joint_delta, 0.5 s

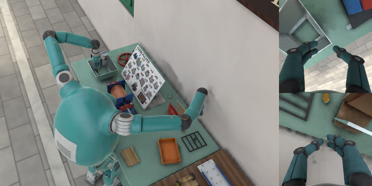R joints 78 69 -70 64 93 -81 -78, 560 -441 102, 1 0 -100, 0 100 0, 7, tips 0 -13 145, 12 10 146, -12 11 146. L joints 118 91 -115 117 -78 67 -111, 402 341 168, 0 0 -100, -90 -43 0, 39, tips 0 29 145, 12 -28 147, -12 -28 147. Torso joints 467. Base. Camera -528 -728 1581, 52 37 -77, 62 -79 4

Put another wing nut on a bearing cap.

R611545519538526371466493t500508497i500494498m500495498 L504503501502500502500501t500500500i500499500m500500500 T499 B500500500
